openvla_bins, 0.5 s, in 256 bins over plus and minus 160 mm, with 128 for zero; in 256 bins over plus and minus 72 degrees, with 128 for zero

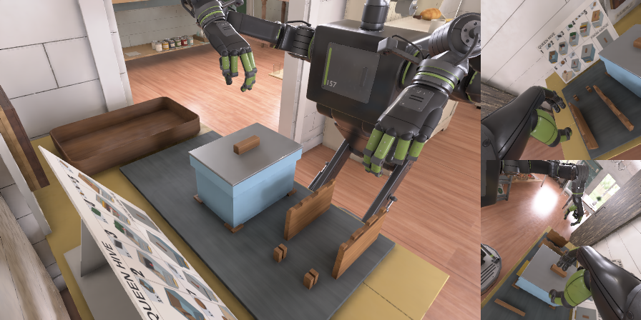R -7 -188 728, 4 84 53, 66 38 -65, 47, tips 15 16 124, 24 78 125, 6 78 125, -10 40 66, -22 39 59. L 255 3 539, 0 82 57, 75 -37 54, 39, tips 15 -20 124, 24 -74 125, 6 -73 126, -10 -41 66, -21 -39 59. Base. Camera 549, 0 -82 -57

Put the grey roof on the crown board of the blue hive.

done
